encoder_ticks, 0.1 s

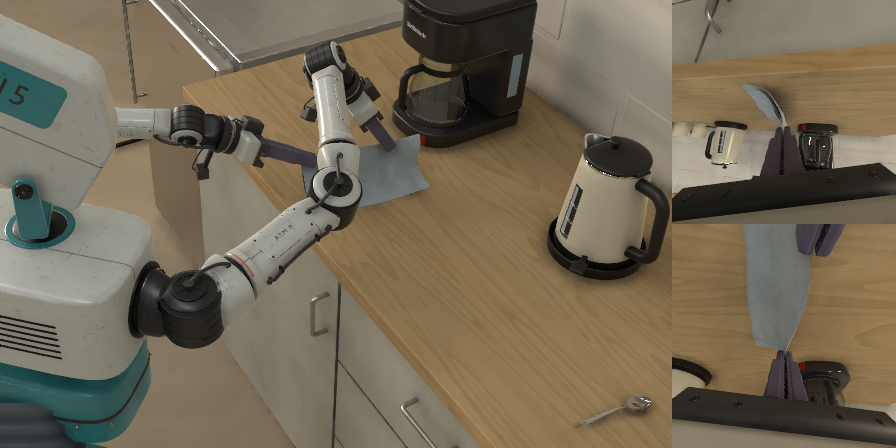R joints 96 31 -75 53 -129 96 -112, 685 -407 962, 34 -43 -84, 80 60 1, 2. L joints 97 -4 -96 68 -106 26 -138, 588 -273 961, 46 -76 -46, 78 59 -21, 3. Torso joints 236. Camera -942 -681 2126, 75 17 -64, 25 -97 3
3135,2401,1198,2652,583,3138,776,2,3153,2006,951,2825,846,2347,475,3,236

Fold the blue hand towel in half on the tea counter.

3121,2379,1201,2632,580,3105,797,2,3135,2030,947,2820,877,2330,421,3,236
